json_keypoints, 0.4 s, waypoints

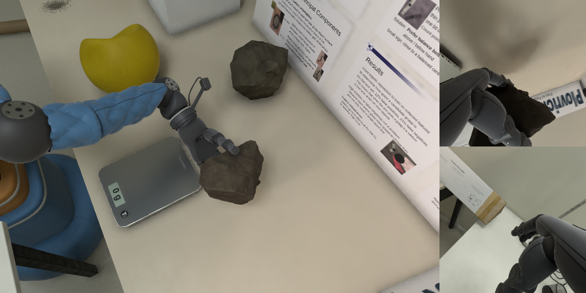R 498 21 273, 0 0 -100, 100 0 0, 96, tips 17 -13 122, 29 106 123, 6 107 125, -18 107 121. L 492 709 121, 92 30 26, -30 8 95, 95, tips 15 -1 125, 29 -107 123, 6 -118 119, -19 -121 113. Camera 711 560 720, -40 21 -89, 48 88 -1
{"right": {"points": [498.4, 21.6, 392.6, 440.1, 21.2, 272.7, 556.1, 21.2, 272.4], "thumb": [16.8, -12.7, 121.9], "index": [29.1, 106.0, 123.5], "middle": [5.6, 107.0, 124.6], "ring": [-18.0, 106.8, 121.1]}, "left": {"points": [381.6, 673.3, 89.5, 474.7, 713.4, 175.7, 508.8, 704.6, 66.4], "thumb": [15.4, -0.9, 124.8], "index": [29.1, -106.8, 123.1], "middle": [5.6, -117.8, 119.1], "ring": [-19.4, -121.0, 113.5]}}

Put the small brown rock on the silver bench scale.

{"right": {"points": [497.6, 20.7, 392.8, 439.5, 20.6, 272.8, 555.5, 20.6, 272.7]}, "left": {"points": [270.8, 553.2, 100.2, 354.0, 617.1, 176.9, 380.2, 620.7, 80.8], "thumb": [18.1, -22.2, 126.4], "index": [28.2, -87.5, 127.9], "middle": [4.6, -103.9, 122.6], "ring": [-19.3, -114.2, 116.6]}}
